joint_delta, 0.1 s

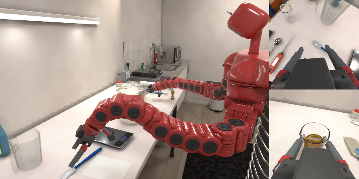R joints 45 28 -2 0 61 -17 -75, 821 -514 43, 88 16 -44, 18 -98 0, 70. L joints 74 29 -28 10 0 -31 15, 715 506 119, 55 13 -82, 50 -85 20, 80. Torso joints 604. Camera 251 1003 578, 36 -89 -29, -93 -38 -1

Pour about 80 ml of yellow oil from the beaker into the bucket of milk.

R508499494502494500507460 L501499500500499500499500
